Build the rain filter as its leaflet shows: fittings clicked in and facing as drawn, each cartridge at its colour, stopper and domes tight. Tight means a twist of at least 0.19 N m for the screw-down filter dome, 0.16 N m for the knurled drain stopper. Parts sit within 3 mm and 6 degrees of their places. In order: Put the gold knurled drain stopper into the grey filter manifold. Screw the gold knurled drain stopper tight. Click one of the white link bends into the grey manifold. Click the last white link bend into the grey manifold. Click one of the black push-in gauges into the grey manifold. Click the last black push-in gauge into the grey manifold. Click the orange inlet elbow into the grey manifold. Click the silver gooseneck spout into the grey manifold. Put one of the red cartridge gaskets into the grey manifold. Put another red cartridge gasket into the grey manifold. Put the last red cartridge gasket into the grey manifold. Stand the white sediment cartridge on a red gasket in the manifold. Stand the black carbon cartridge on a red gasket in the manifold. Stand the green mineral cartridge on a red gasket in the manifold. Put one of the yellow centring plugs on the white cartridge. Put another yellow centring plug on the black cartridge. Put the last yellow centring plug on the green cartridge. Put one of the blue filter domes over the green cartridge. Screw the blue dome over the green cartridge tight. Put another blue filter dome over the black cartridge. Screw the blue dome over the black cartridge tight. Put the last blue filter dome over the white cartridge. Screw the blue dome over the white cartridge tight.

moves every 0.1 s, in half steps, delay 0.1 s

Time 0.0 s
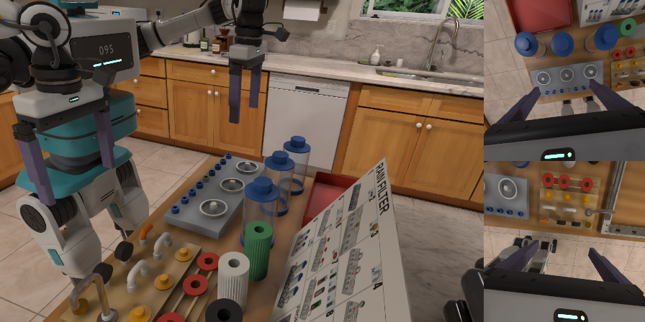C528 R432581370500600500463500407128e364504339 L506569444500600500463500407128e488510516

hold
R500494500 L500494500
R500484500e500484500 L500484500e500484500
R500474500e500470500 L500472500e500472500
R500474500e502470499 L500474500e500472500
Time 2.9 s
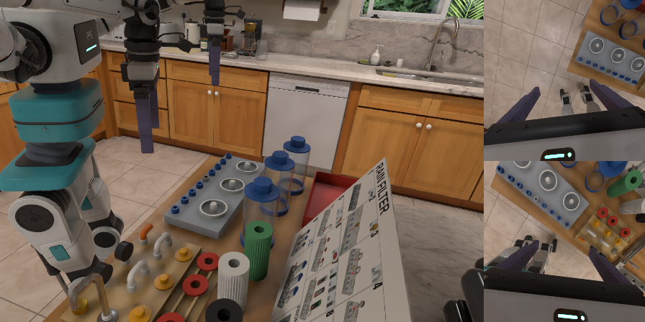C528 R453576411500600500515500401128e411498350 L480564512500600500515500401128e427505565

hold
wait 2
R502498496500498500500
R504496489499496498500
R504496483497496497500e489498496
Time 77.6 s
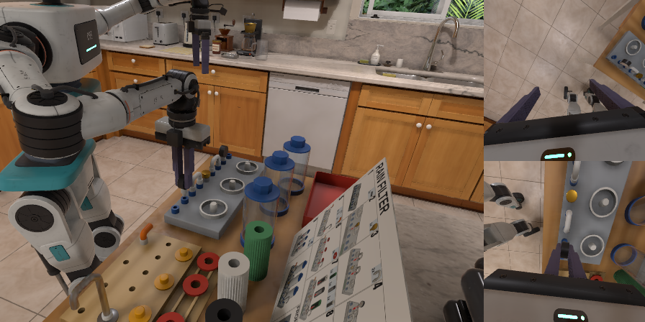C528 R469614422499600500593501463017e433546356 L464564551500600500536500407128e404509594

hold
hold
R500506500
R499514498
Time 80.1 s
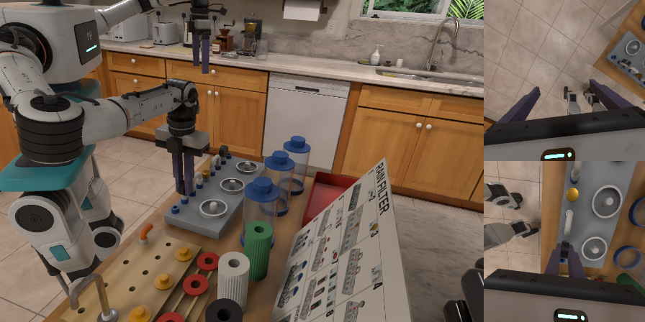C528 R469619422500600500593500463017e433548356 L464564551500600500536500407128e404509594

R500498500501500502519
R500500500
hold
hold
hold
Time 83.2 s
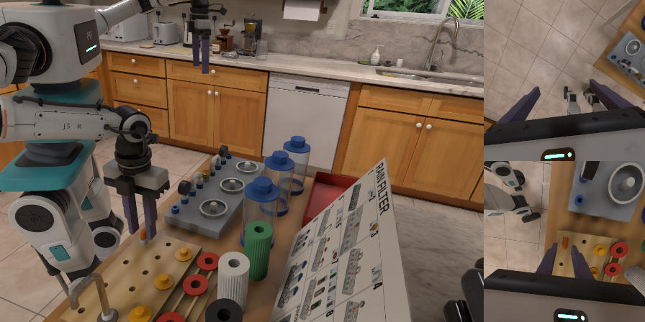C528 R451625385499600500594501467036e398535337 L464564551500600500536500407128e404509594

R500506500
hold
hold
R500500500500500500464
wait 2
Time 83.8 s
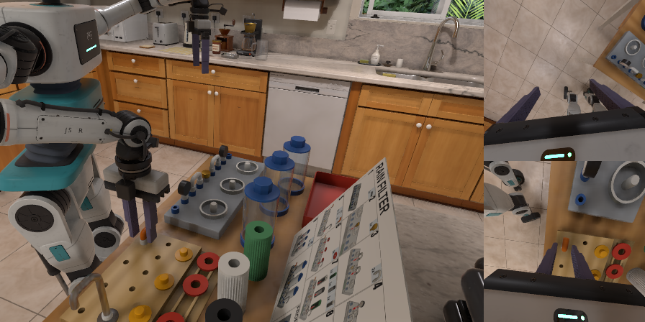C528 R451627385500600500594501467036e399536337 L464564551500600500536500407128e404509594

hold
hold
hold
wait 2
R501482502
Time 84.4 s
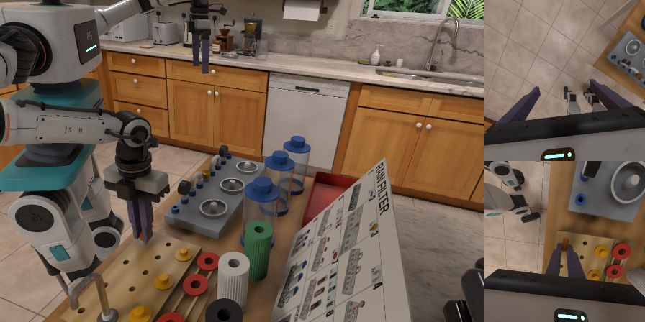C528 R451627385500600500594501467014e399536337 L464564551500600500536500407128e404509594

R501466507
R502462530
R506466556500502500500
R514462578
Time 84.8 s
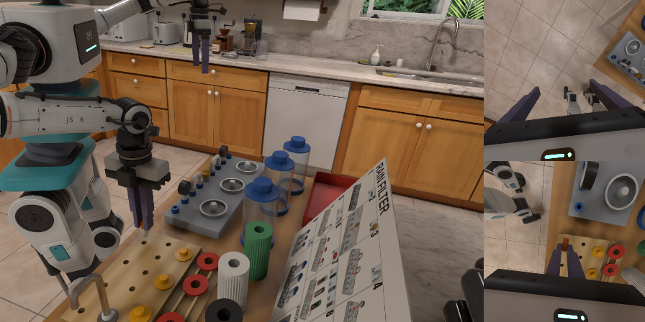C528 R452620390500600500594500467014e399535337 L464564551500600500536500407128e404509594

R518458591e582526530
R519456595e591522540
R522456595e593520549
R524456595501502502500e595516561
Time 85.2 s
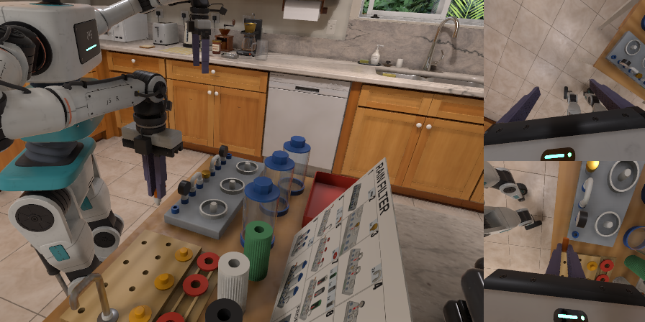C528 R456609412500600500594500466014e421542346 L464564551500600500536500407128e404508594

R524456595e592508566
R527456595
R529458594
R532460594
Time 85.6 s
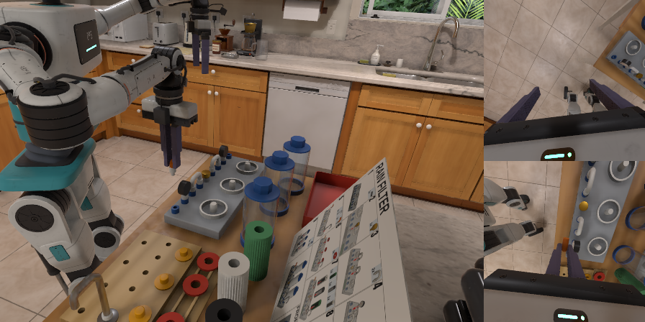C528 R461601430499600500594501466014e436543357 L464564551500600500536500407128e404509594

R533462593
R536464593
R539466593502502499500
R542468594e542464594
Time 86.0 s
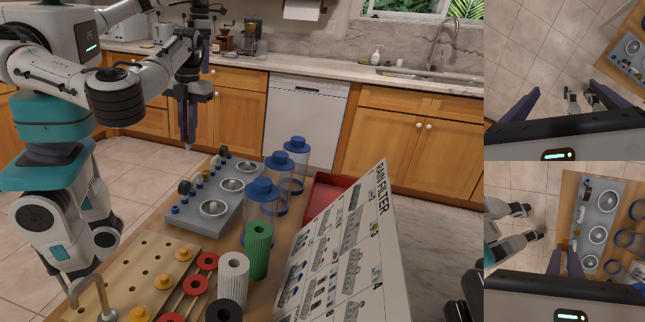C528 R470592453499600500594501465014e453541382 L464564551500600500536500407128e404509594

R547472594e533454590
R552480593500500497500e526466591
R555490590e517480596
R559502586
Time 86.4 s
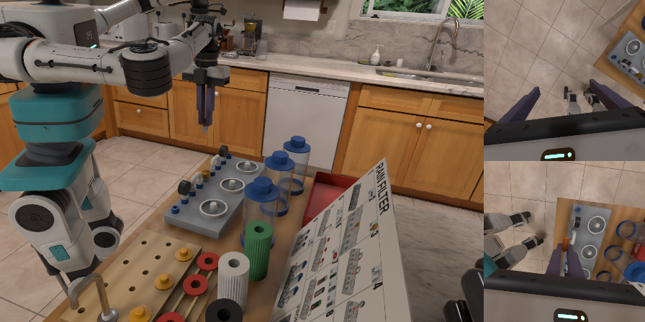C528 R479587471499600499594501465014e458534398 L464564551500600500536500407128e404509594

R562520581503502497500
R558546566
R550570552
R539588533
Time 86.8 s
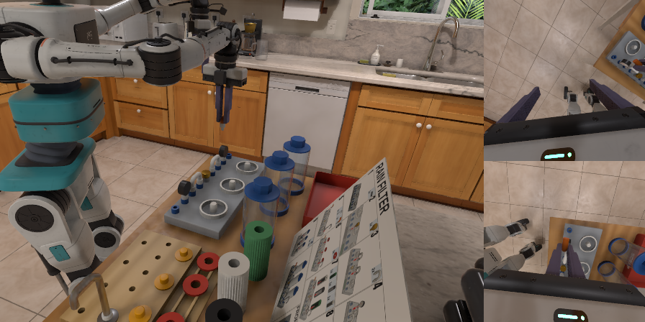C528 R491594487498600500593502464014e460534419 L464564551500600500536500407128e404509594

R526598517500502497500
R514586507
R506564500
R503534500
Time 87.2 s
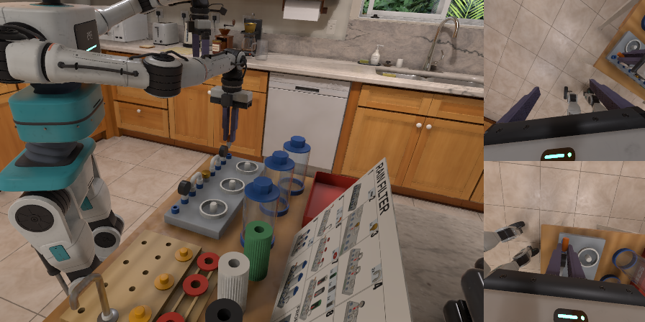C528 R496612491499600500593501463014e458543427 L464564551500600500536500407128e404509594

R502512499
hold
hold
hold
hold
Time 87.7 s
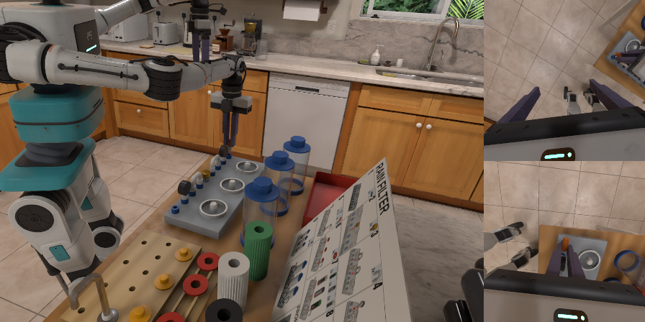C528 R496615491500600500593500463014e458545427 L464564551500600500536500407128e404509594

R500508500
R498514501
R498516501
R500512500
R500508500
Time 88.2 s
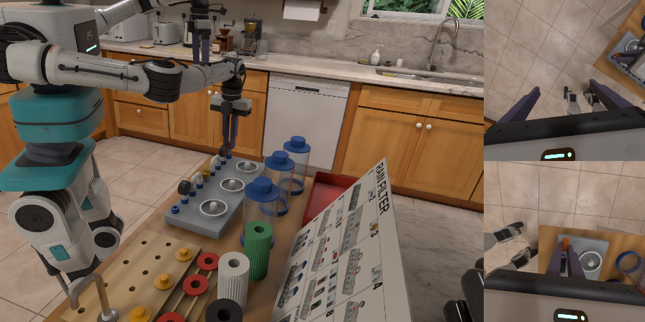C528 R496617491500600500593500463014e458547427 L464564551500600500536500407128e404509594

hold
hold
hold
R500506500
R500514500
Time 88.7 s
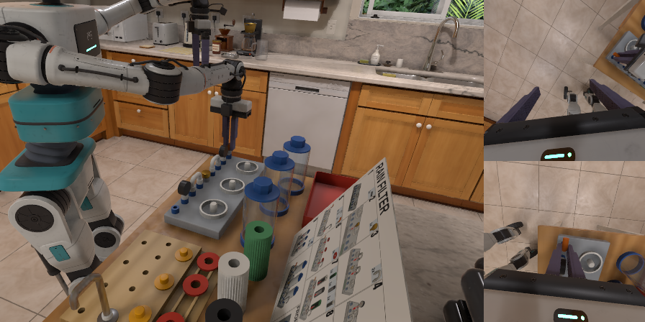C528 R496618491500600500593500463014e457547427 L464564551500600500536500407128e404509594

R500520500
R500520500
hold
hold
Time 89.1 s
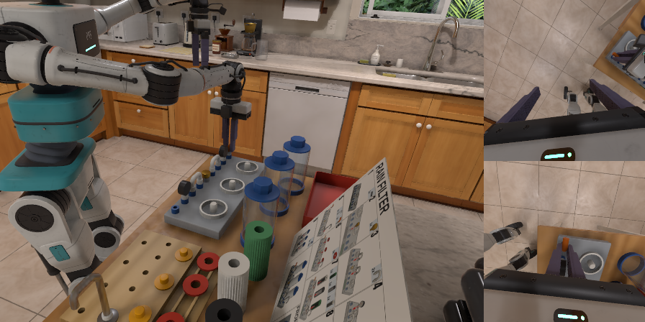C528 R496620491500600500593500463014e457548427 L464564550501600500536500407128e404509594

R502510499
R502500499
R500498500
hold
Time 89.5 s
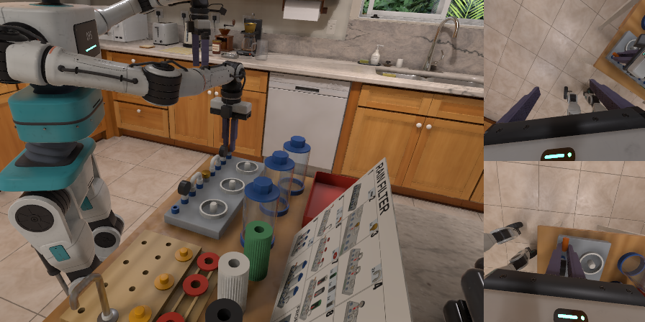C528 R496620491500600500593500463014e457548427 L464564551500600500536500407128e403509594

hold
hold
R500500500500498500522
R500502500
hold
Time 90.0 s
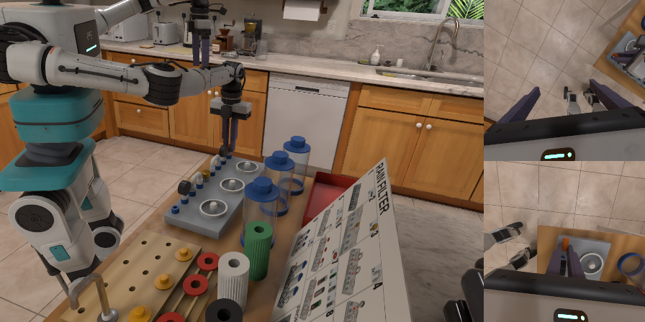C528 R496620491500600500593500463016e457548427 L464564551500600500536500407128e404509594

hold
hold
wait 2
R502474499
R499448496
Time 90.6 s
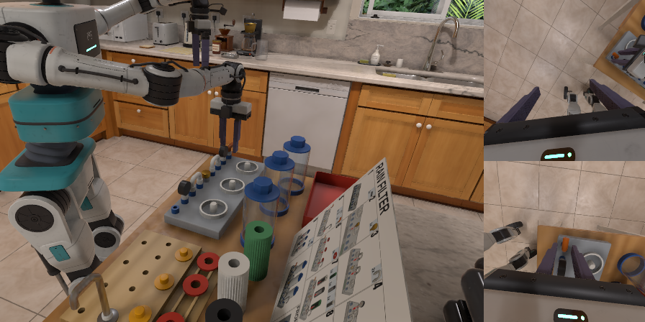C528 R496619491500600500593500463036e457548427 L464564551500600500536500407128e404509594

R493434480
R487434458
R481442432e509474418
R475452413e505476405
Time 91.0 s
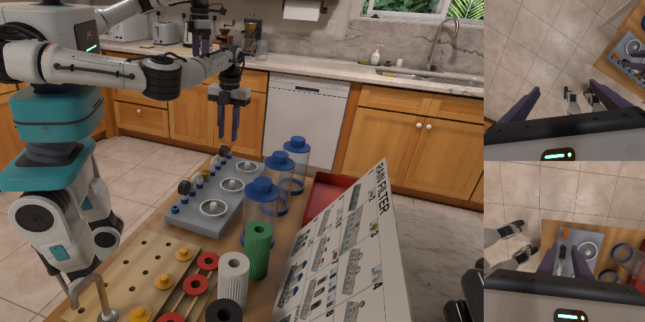C528 R494605485500600501593500464036e459543420 L464564551500600500536500407128e403509594

R470464401
R469474400500498503500
R469482397
R468484396
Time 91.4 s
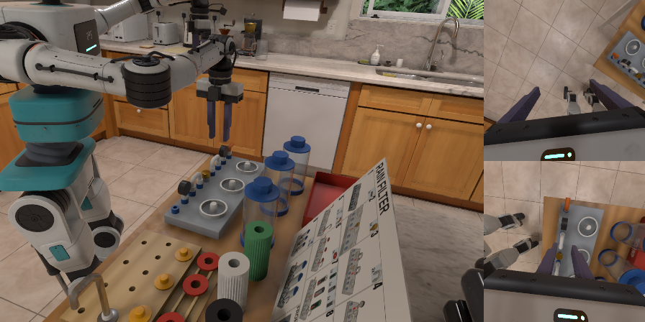C528 R488598464501600501593500464036e458540398 L464564551500600500536500407128e404509594

R468488396
R468490396
R468492396
R468494396e444488411
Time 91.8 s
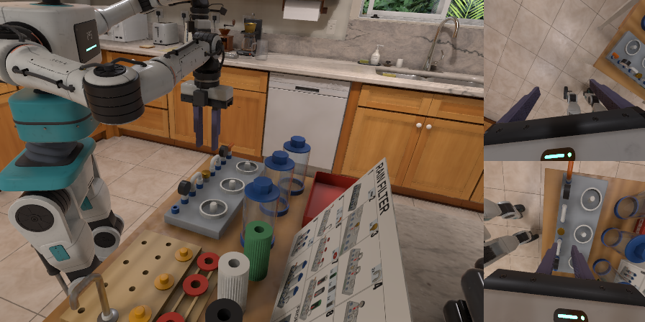C528 R480595438500600501593500464036e447540371 L464564551500600500536500407128e403509594

R468496396
R468496396498498501500
R468498396
R469498397
